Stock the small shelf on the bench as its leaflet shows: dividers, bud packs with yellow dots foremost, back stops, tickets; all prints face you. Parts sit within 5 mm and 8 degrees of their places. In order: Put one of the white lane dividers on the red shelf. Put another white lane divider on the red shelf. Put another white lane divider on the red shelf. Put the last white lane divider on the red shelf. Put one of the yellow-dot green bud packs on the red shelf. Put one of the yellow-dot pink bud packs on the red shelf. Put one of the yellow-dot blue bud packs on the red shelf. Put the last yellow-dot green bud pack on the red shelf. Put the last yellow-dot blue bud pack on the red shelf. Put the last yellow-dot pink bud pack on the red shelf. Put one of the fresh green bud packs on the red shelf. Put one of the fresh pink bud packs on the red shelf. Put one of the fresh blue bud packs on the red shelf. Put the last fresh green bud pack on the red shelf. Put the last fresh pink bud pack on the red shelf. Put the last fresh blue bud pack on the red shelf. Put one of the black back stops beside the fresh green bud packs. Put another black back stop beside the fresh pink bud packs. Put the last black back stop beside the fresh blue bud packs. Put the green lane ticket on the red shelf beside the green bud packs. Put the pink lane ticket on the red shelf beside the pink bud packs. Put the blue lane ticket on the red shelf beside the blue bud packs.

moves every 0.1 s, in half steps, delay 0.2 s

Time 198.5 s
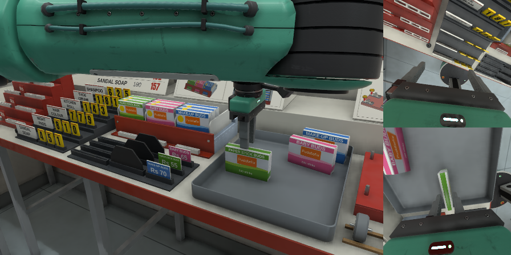C522 R531580411500600501447501415027e529506318 L356534499500600500594500466110e274516475

hold
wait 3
R502502498
R504508497498500500500
R502518498
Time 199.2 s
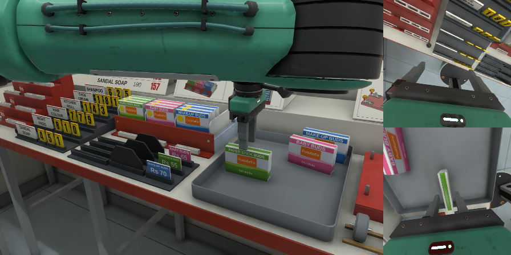C522 R531580411500600501447500415038e529506318 L356534499500600499594500466110e274516475

R498522500500500500500
R498522500
R498518498
R498512498
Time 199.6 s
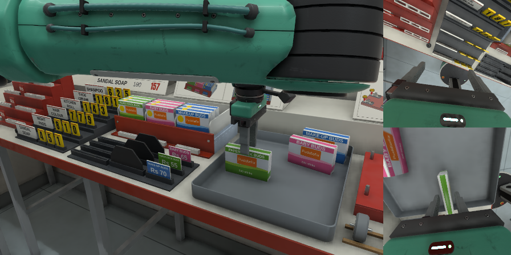C522 R531584411500600500447500415038e530507319 L356534499500600499594500466110e274516475

hold
R498498498
hold
hold
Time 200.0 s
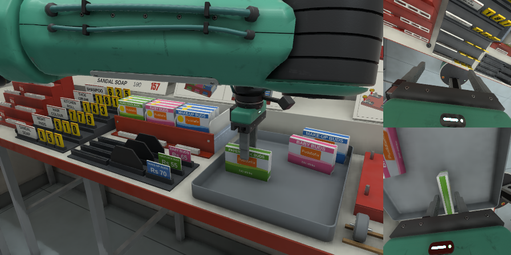C522 R531586410500600500447500415038e530507320 L356534499500600499594500466110e274516475

hold
R500498498500500500477
hold
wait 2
R498490498
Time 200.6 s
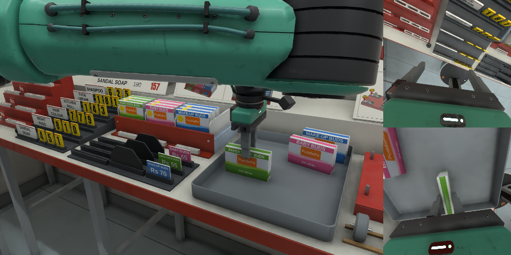C522 R531586410500600500447500415020e530507320 L356534499500600499594500466110e274516475

R496474499
R496448501500500500496
R496420501
R488402511
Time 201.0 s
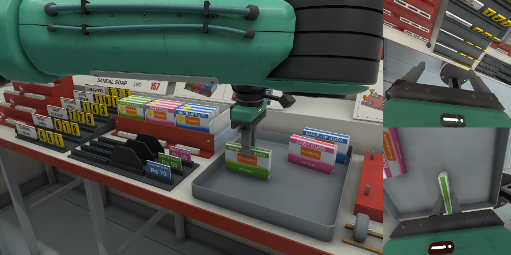C522 R531583410499600500447500415018e529506319 L356534499500600499594500466110e274516475

R475398527
R459402551496500503500
R445412572
R435434584494500503500
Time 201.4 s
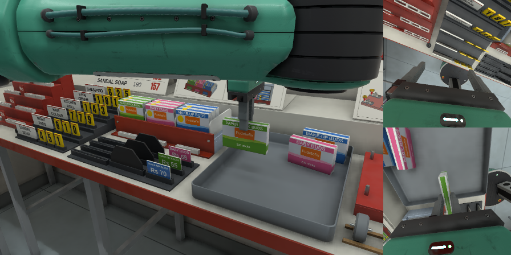C522 R528563415499600500447499415018e530507323 L356533498500600500594500466110e274516475

R431464587
R429486587496500503500e496534623
R429496587496500503500e489526620
R432498589496500503500e486506615
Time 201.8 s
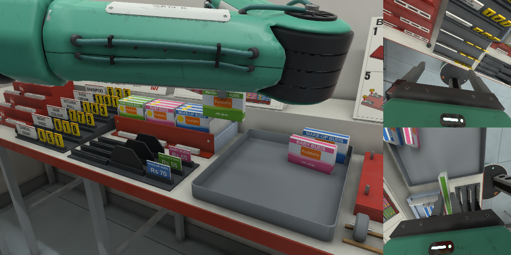C522 R515552433497600496447495416018e531516347 L356534499500600499594500466110e274516475

R432498589496500503500e481492612
R432496589496500503500e476486609
R429498587496500503500e472478605
R431498587496500503500e464480607
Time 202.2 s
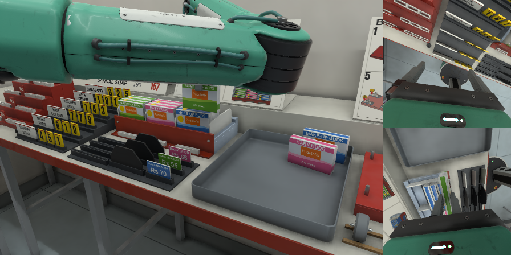C522 R501552452495600492447491416018e528516370 L356534499500600500594500466110e274516475

R432496589496500503500e459478602
R432498589496500503500e452478599
R434498588498500502500e446484596
R433498586498498502500
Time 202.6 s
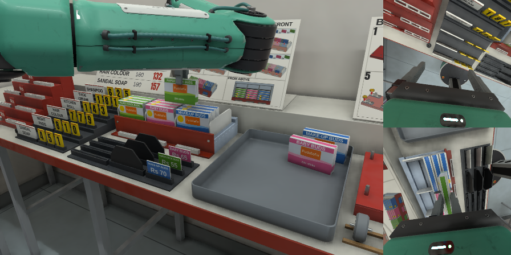C522 R486552471493599489447487416018e519510392 L355534499500600500594500466110e274516475

R431498587496498503500
R433498586496500503500
R433498586496500503500
R438498579498500502500
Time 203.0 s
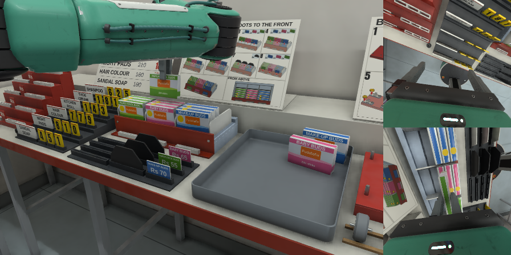C522 R472552490492599485448483416018e505509412 L355534499500600500594500466110e274516474

R446498570498500502500
R459498553
R474498534
R489510514500500500500
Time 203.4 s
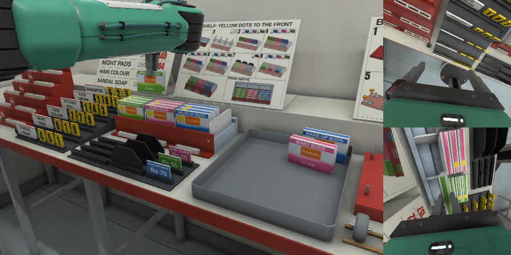C522 R460552507490598483448480417018e488506426 L355534499500600499594500466110e273516474

R497526505
R502534498
R502530498
R501520496
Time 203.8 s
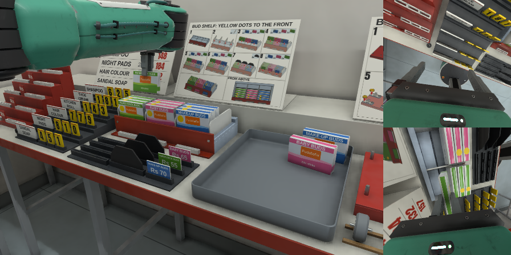C522 R457555510490598483448480417018e484508428 L355534499500600500594500466110e273516474

R499508496
hold
hold
hold
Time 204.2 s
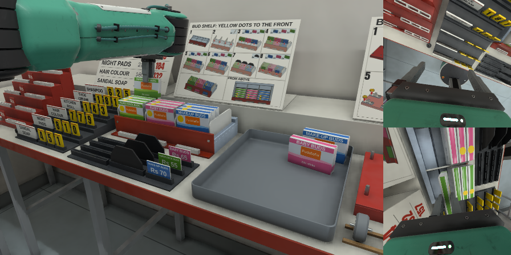C522 R457559510490598483448480417018e484509428 L355534499500600499594500466110e273516474

hold
R501498496
R503498495
hold
R503498495
hold
